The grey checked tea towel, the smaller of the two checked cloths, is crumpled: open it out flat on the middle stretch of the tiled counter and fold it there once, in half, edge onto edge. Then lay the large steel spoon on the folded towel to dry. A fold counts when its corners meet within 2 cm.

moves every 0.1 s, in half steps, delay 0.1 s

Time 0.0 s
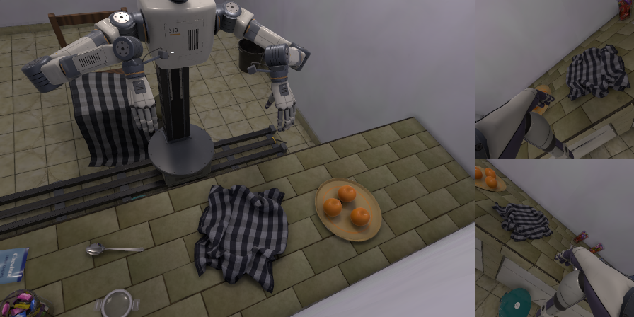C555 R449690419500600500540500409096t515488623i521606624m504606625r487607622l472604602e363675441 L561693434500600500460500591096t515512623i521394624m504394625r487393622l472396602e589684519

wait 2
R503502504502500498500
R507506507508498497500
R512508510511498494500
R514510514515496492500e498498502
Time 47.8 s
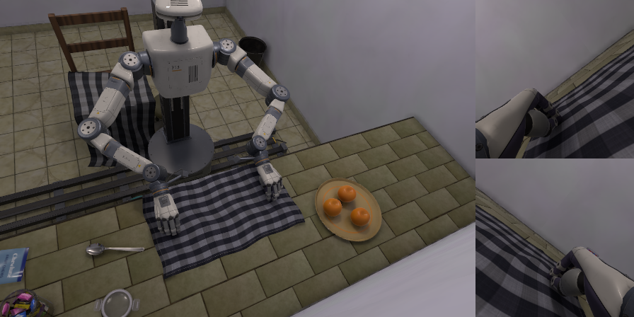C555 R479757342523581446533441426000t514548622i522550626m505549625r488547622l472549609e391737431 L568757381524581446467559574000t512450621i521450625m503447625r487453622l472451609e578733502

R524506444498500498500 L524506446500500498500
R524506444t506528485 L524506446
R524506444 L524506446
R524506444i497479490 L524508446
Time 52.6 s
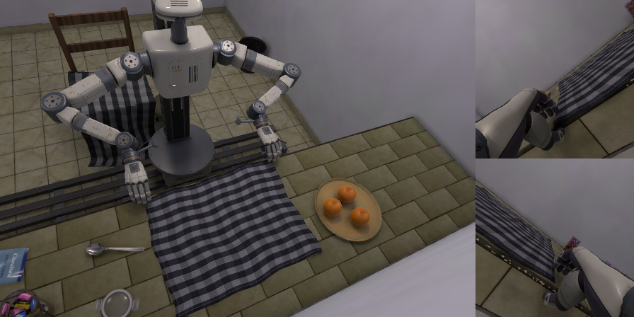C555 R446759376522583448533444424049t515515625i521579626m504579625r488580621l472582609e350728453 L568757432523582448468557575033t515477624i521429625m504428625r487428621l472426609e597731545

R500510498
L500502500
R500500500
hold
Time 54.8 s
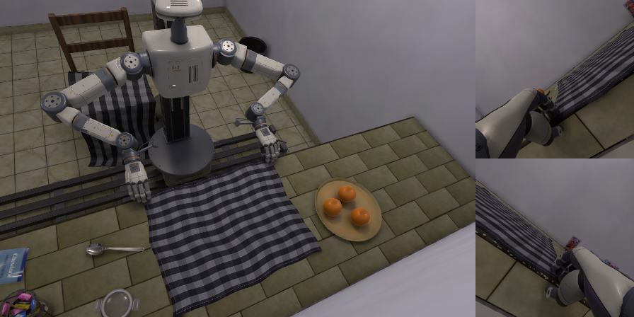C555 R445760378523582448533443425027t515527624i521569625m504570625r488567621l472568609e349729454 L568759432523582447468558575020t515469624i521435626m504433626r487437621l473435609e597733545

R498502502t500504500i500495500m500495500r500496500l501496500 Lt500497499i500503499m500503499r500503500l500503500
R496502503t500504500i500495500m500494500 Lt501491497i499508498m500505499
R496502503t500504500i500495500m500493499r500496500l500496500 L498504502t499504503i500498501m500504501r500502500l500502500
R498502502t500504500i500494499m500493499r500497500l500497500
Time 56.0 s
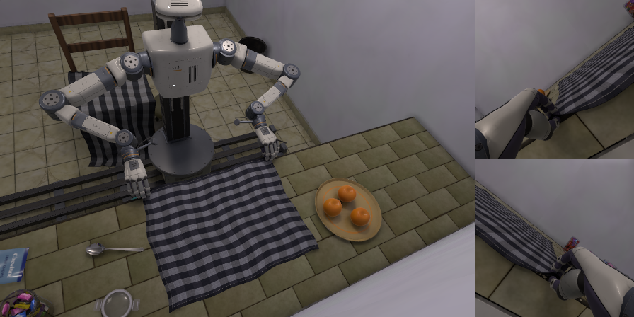C555 R445759380523582447533443425000t515546620i522558625m504559624r488555621l472557609e348728455 L567759433523582447468558575000t516452620i521441625m505441624r487444621l472442609e597732546

R500506498l500499500 Li499517493l500501500
Rr500499500 Lt503479488m500508497
Rt504521488i498483493 Lr500501500
Lt504479488i500518493m500508497
hold
Rm501492498
R500504498r500499500 L502506500t504479488l500501500
R500496500504500501500t504521489l500499500 L502500502505500503500
R498486502509500503500m500491497 L501488504509500505500
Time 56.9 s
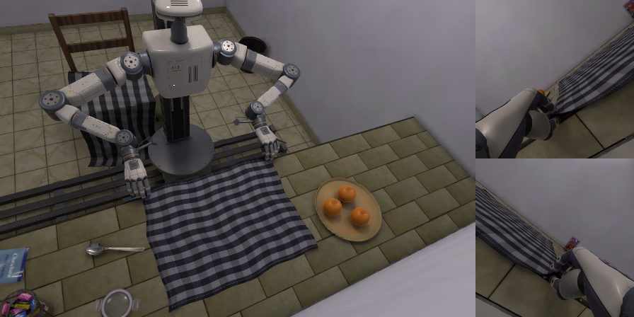C555 R444758380523582448533443425000t515547620i523557624m504558624r488554621l472556609e348727455 L567758433523582447468557575000t515451620i520441625m504442624r487446621l472444609e597732546

R497466509513500506500 L495466509513500506500
R494444515515500508500t504522488i497483493 L492442515515500506500t504478488m501507497
R491420522515500508500r500499500 L489422522515500508500r500501500
R490406528515500506500l500499500 L488408526515500508500i500519492
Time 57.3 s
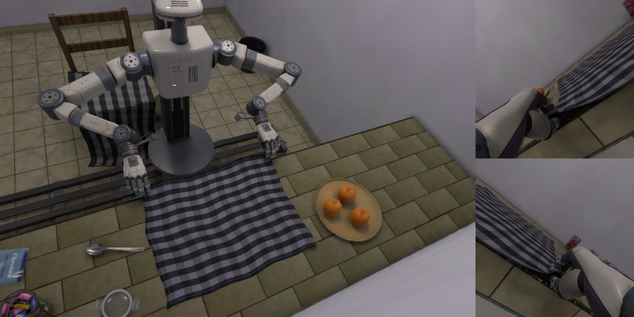C555 R444750382519588456535452420000t514548620i524556625m504557624r488553621l472555609e348723454 L566750436519587455465549580000t515451620i520441625m504444624r487446621l472444609e598726545

R490398528513500504500i496484493m501491496 L486398528513500506500e503444491
R490398528511500504500t505522488 L486396526511500504500l500501500
R492400524509500505500 L487400522509500503500
R492406515 L492406513
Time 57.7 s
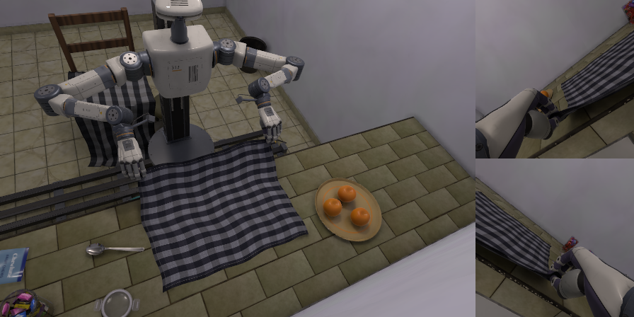C555 R442732388516591462536459416000t514548620i523556625m504557624r488553621l472554609e348718454 L564732441516591462463541584000t516451620i521441625m504444624r487447621l472445609e598717544

R499422494i497483493 L499422494502500502500
R508442470502498500500 L508440470
R519462438 L517462441
R526484417498500500500r500499500e545494461 L526484417e486492448
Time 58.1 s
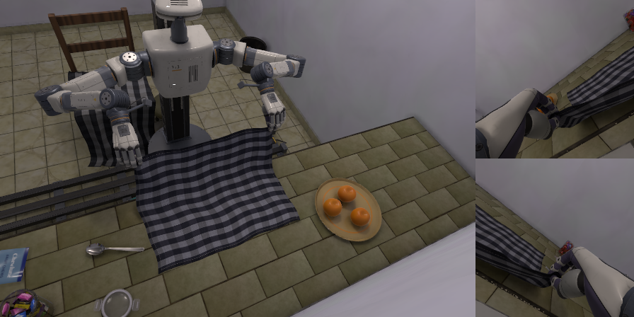C555 R441715388516592465537462415000t514548620i522556625m504557624r488553621l472554609e352715449 L563716441515592465463538585000t516451620i521441625m504444624r487447621l472445609e597711538

R530502406496502499500l500499500 L530504406498500498500e484500446
R530516404493502497500 L532516406493500497500e484510452
R532530408493500497500 L532530408491500495500e485520456
R533544412491500497500 L535544412491498495500e486524462
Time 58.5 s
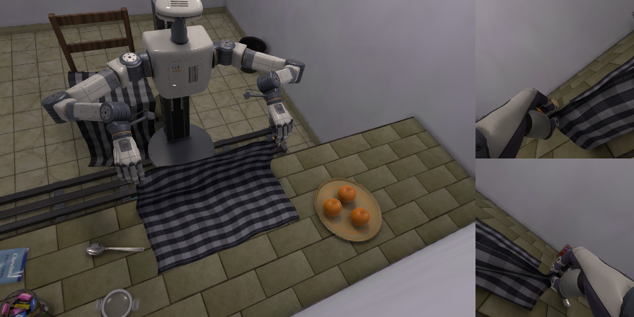C555 R447714369516592464537460416000t514548620i522556625m504557624r488552621l472554609e362715441 L569715423515592464463539584000t516451620i521441625m504444624r487447621l472445609e594711527

R534558418489500496500 L534560418491498495500e486530464
R532568422489500496500 L532566422489500496500e485536470
R528564433491500495500 L528562433489500496500
R524552444491500497500 L526552445491500497500
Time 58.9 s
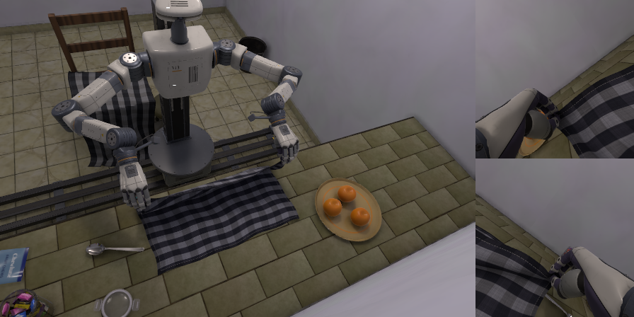C555 R455727350519589458536454419000t513548620i522556625m504557624r488552621l472553609e373721435 L577727403518589458464546581000t516451620i521441625m504444624r487447621l472445609e590718517

R516536461493500497500 L517538463494500499500
R510524476496502499500 L510524476496500499500
R505512491 L504512489
R500504498498500500500
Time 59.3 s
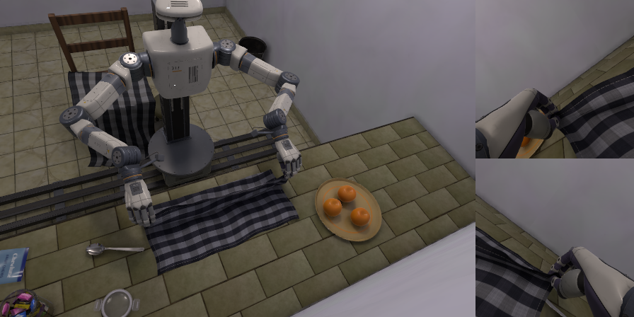C555 R458733343520587455535451420000t513548620i522556625m504557624r488552621l472553609e376724433 L580733396519587455465549580000t516451620i521441625m504444624r487447621l472445609e589721515

hold
hold
hold
hold
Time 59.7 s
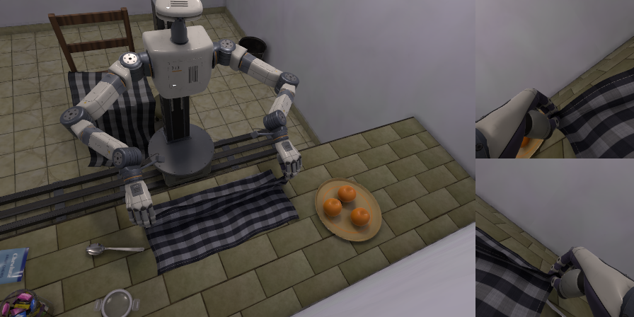C555 R458733342520587455535451420000t513548620i522556625m504557624r488552621l472553609e376724433 L580734396520587455465549580000t516451620i521441625m504444624r487447621l472445609e588721515

hold
hold
hold
hold
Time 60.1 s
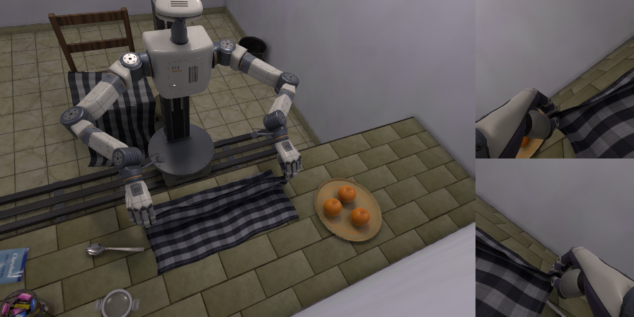C555 R458733342520587455535451420000t513548620i522556625m504557624r488552621l472553609e376724433 L580734396520587455465549580000t516451620i521441625m504444624r487447621l472445609e589721515

hold
hold
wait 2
R503506491 L503506493
R505514481498500498500 L505514483498500498500
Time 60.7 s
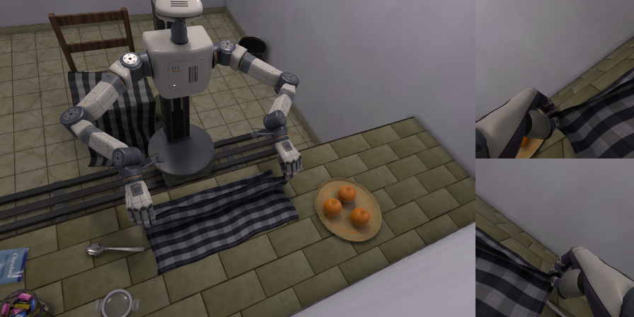C555 R458734342520587455535451421000t513548620i522556625m504557624r488552621l472553609e377724433 L580734396520587455465549580000t516451620i521441625m504444624r487447621l472445609e588721514

R511526468496500499500 L510524470496500499500
R513534455495500497500 L512534460494500499500
R516542445493500497500 L516542449493500497500
R518548436493500497500e548516486 L517548443493500495500
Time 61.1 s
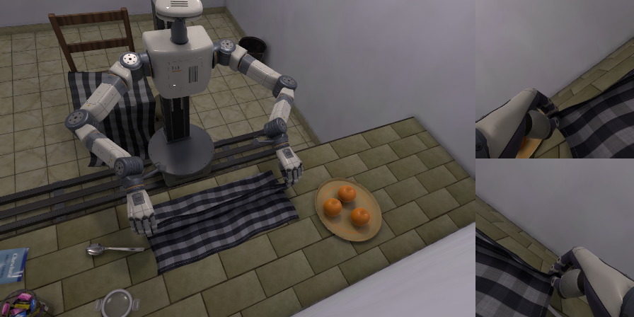C555 R461740333521585452534447422000t513548620i522556625m504557624r488552621l472553609e383728431 L583740388521585452466553578000t516451620i521441625m504444624r487447621l472445609e585725510

R520550436493500497500e554512485 L519548440493500497500
R519544442493502497500 L520544446493500497500
R519538451493502497500 L519538453
R518532459 L516532461496500499500
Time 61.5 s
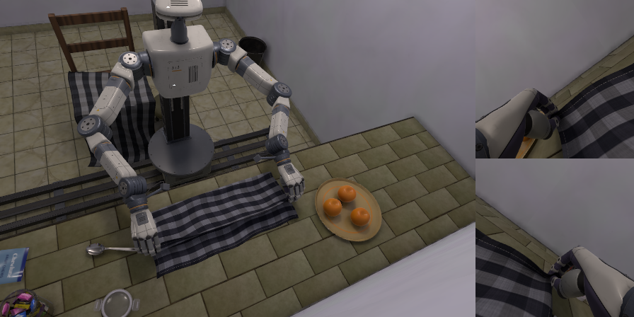C555 R465749321523583448533444424000t513548620i522556625m504557624r488552621l472553609e394730428 L587749376522583449467556576000t516451620i521441625m504444624r487447621l472445609e578729502

R513526468 L513524468
R510518474498500500500 L510520474498500498500
R507512481 L507512483
R504508487 L504510489
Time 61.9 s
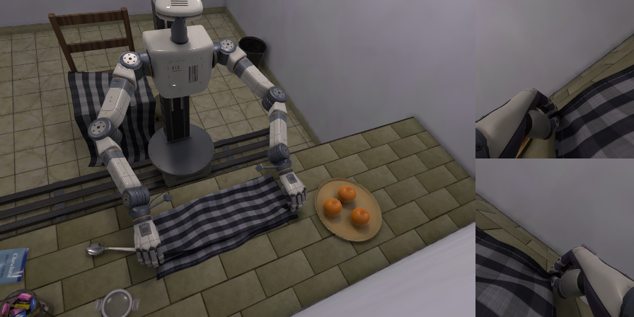C555 R468754315523582448533443425000t513548620i522556625m504557624r488552621l472553609e403730427 L589754370523582447467557575000t516451620i521441625m504444624r487447621l472445609e574731497

L503504495
hold
R500500500
hold
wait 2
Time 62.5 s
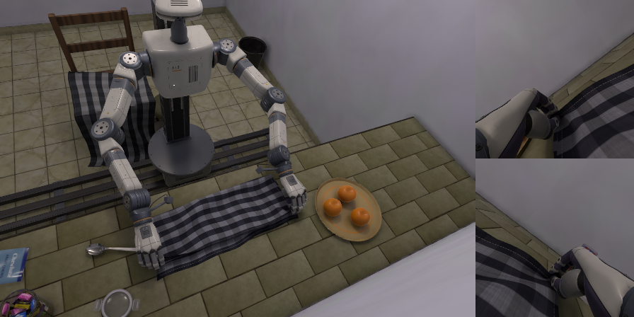C555 R468754315523582448533443425000t513548620i522556625m504557624r488552621l472553609e404730427 L589754370523582447467558575000t516451620i521441625m504444624r487447621l472445609e573731497

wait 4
Rt504514493i498489495m500495498r500504501l500504501 Lt502487493i499514494m500503498r500497501l500496500
R500498498t502494501i499502499m500504500r499512501l499511501 L502498498t500507501i500501498m500494500r500491501l500491500
Rt502479504i499512500m500511501r500515500l500514500 Lt499522504i500492500m500488501r500490500l499487500
Rt502475504i499513500m500512501r500510499l500510500 Lt499526505i500490501m500487502r500487500l500489500
Rt501480503r500508500l501508500 Lt499521503i500490501l501491500
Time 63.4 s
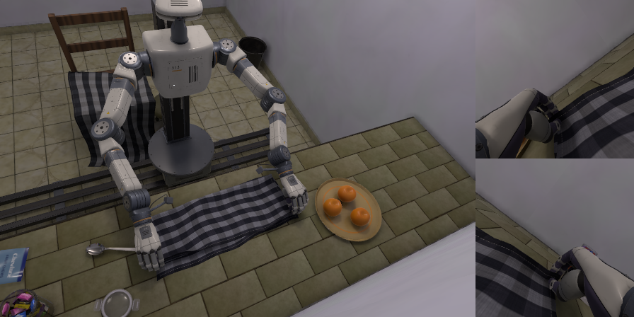C555 R468754314523582447533443425019t515532624i521566625m504566625r487565622l472567609e404730427 L590754369523582447467558575019t515468624i521434625m504434625r487436622l472433609e573731496

Rt500492501m500503500l501505500 Lt500509500i500496500
Rt500495501i500501501r500503500 Lt500506501
Rt500495501 Lt500505501
R502504498i500499500
R501502496t500494501 L501504496t500505501
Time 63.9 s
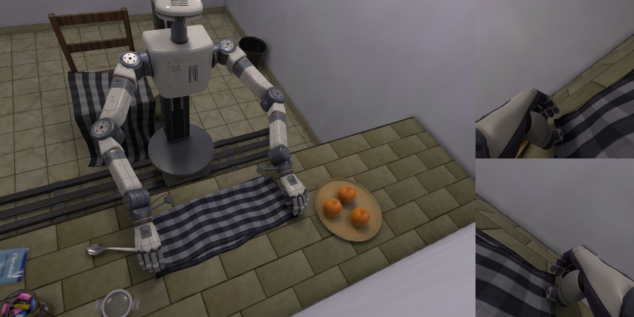C555 R468754314523582447533443425028t515527624i521570626m504569625r487570622l473571610e404730427 L589753370523582447467558575029t515474624i521430625m504430626r487430622l473428609e573730496

R503502493 L503502493
R503502493t500495500 L503500493t500505501
R503502493 L503500493
R503500493 L503500493t500504500
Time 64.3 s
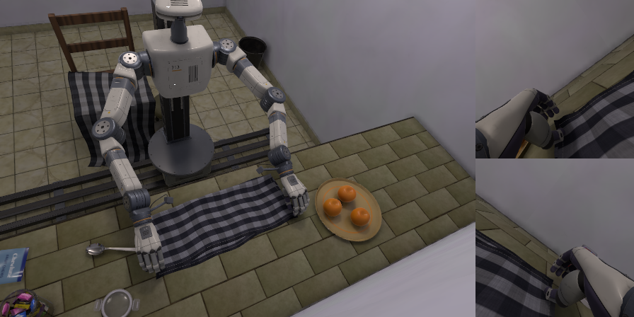C555 R468753314523582447533443425030t515523624i521569625m504569625r487570621l473571610e406729427 L590753369523582447467558575031t515476625i521430625m504430626r487430622l473428609e572730495

R503500493 L503500493t500503500
R503498493 L505500491
R506496489498500498500 L506498487498500500500t500501500
R507494483t500500501 L507494481498500498500
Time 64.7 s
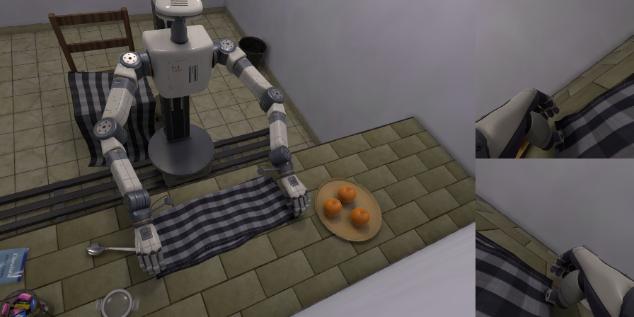C555 R469753312523582447533443425032t515521624i521569625m504569625r487570621l473571610e408728426 L590753367523582447467558575033t515478625i521430625m504430626r487430622l473428609e571729494

R509490480496500499500t500502500 L510488474496500499500t500499500
R509482478496500499500t500503500 L512482472496498499500t500498500
R506472485496500499500 L509472480t500497500
R501460496 L503462493498500498500
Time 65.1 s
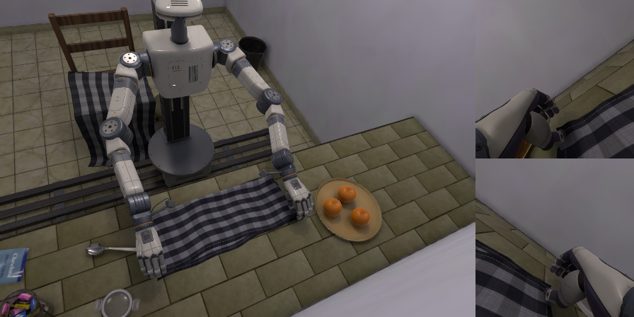C555 R471750308524580445532440426031t515523625i521569625m504569625r487570621l473571610e415725426 L592750362524580445467559574032t515477625i521430625m504430626r487430622l473428609e565726489

R493458517t500501500 L493456519e532484523
R484458539 L480458544e558488546
R472466557e394502508 L475464563
R470472567 L469474572
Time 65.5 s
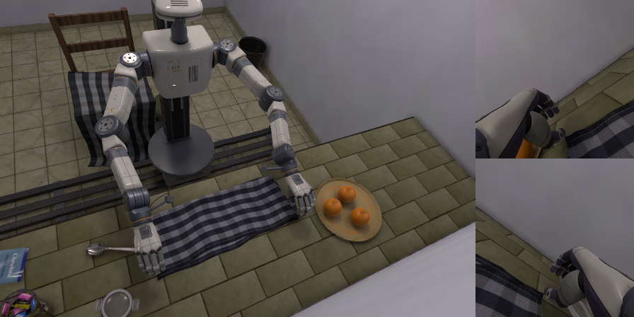C555 R469743311524580445532440427030t515524625i521569625m504569625r487570621l473572610e407724426 L591742366524580445468560573031t515476624i521430625m504430626r487430622l473428609e571724493

R475484559 L473484563
R484490539 L480490544
R493498517 L491498520
hold
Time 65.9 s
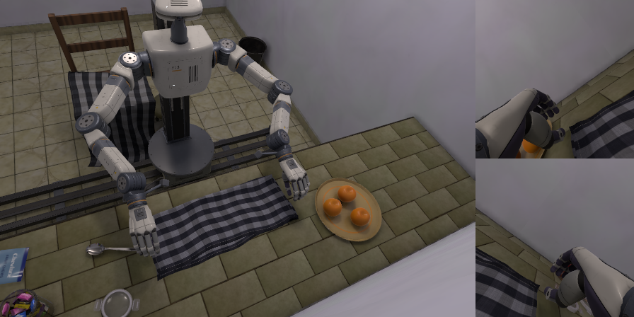C555 R464738323524579444532439427030t515524625i521569625m504569625r487570621l473572610e390726429 L586738378524579444468561573031t515476624i521430625m504430626r487430622l473428609e581725504

hold
R500500500
R502500500
R506510489
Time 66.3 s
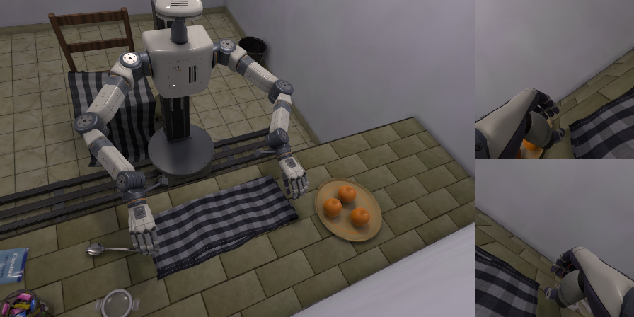C555 R464738324524580445532440427030t515524625i521569625m504569625r487570621l473572610e389726429 L585738379524580445468560573031t515476624i521430625m504430626r487430622l473428609e581725505

R512524476
R522542462
R525554452
R522552460
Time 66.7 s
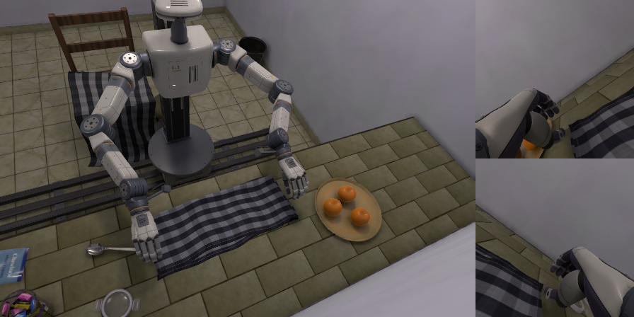C555 R468746316524580445532440427030t515524625i521569625m504569625r487570621l473572610e399727427 L585738379524580445468560573031t515476624i521430625m504430626r487430622l473428609e581725505

R512542476
R504530489
R501520494
hold
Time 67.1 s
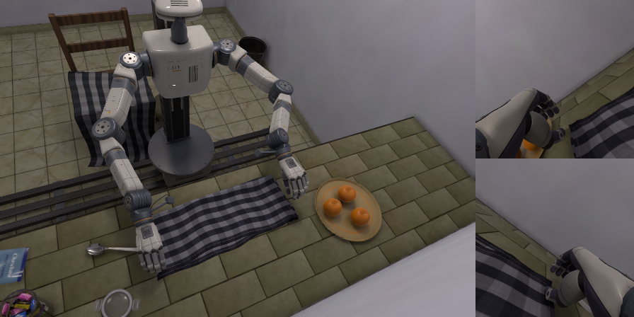C555 R469753313524580445532440427030t515524625i521569625m504569625r487570621l473572610e406729427 L585738379524580445468560573031t515476624i521430625m504430626r487430622l473428609e581725505

R501504496
R501502492
R502500488
R502500486
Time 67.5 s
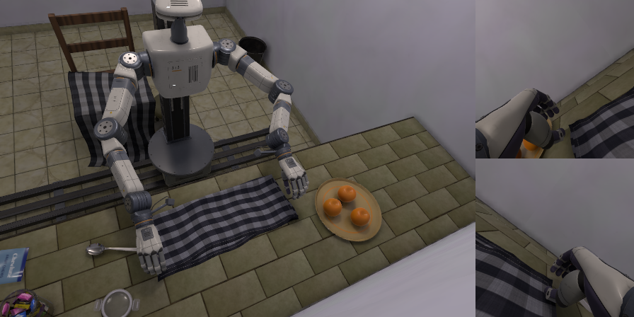C555 R470753311524580445532440427029t515525624i521569625m504569625r487570621l473572610e408728426 L585738379524580445468560573031t515476624i521430625m504430626r487430622l473428609e581725505

R502500486
R500500488
R500500490
hold
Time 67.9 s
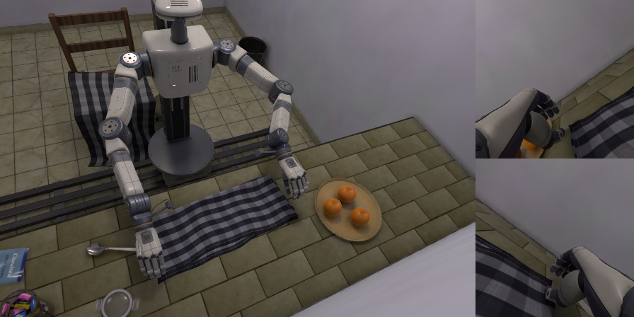C555 R470753309524580445532440427029t515525624i521569625m504569625r487570621l473572610e413727426 L585738379524580445468560573031t515476624i521430625m504430626r487430622l473428609e581725505

hold
hold
R498492500
R498482502
R497470509502502500500
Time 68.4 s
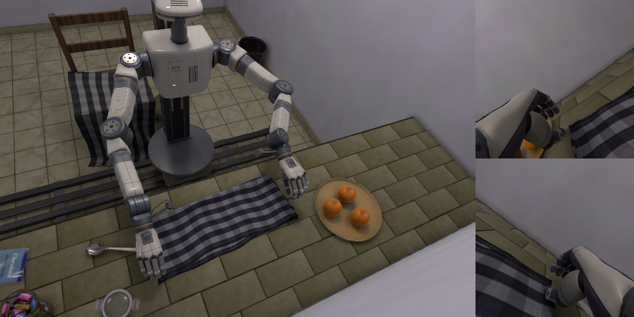C555 R470752309524580445532440427029t515525624i521569625m504569625r487570621l473572610e412726426 L585738379524580445468560573031t515476624i521430625m504430626r487430622l473428609e581725505

R494466515508502501500t500494500i500506500m500506500r500506500l500506500
R492470526515504504500t500482500i500518500m500516500r500517500l500517500e465474499
R489478536521506507500t500477500i500523500m500523500r500518501l499522498
R489488544528510510500r500516500
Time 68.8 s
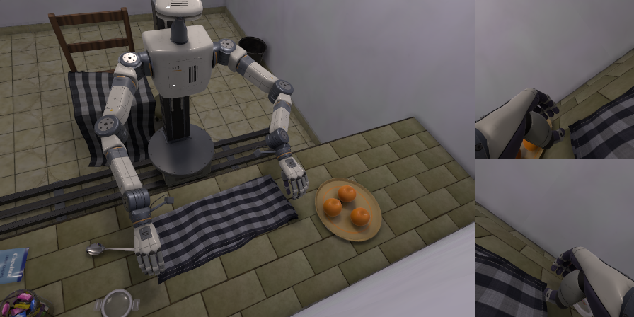C555 R469746313521584450531446422051t515514625i521581626m504580625r487581622l473584610e406722426 L585738379524580445468560573031t515476624i521430625m504430626r487430622l473428609e581725505

R487494547532510509500r500510500
R487496549532510509500
R487496549532510511500l500502499
R487494549532510511500
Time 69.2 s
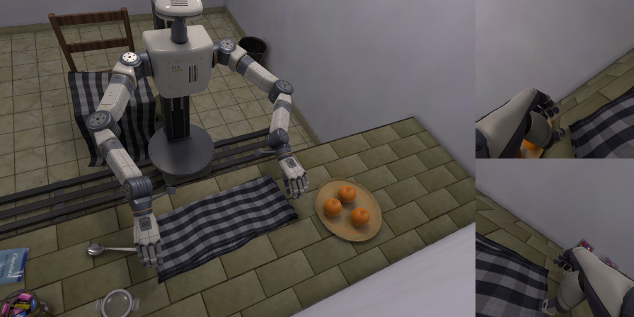C555 R466745323513594468528466410077t515501625i521593625m504593625r487594622l472593608e402717426 L585738379524580445468560573031t515476624i521430625m504430626r487430622l473428609e581725505

R487496549532510511500
R489496544530510510500
R490498540528508508500
R492498530521506507500
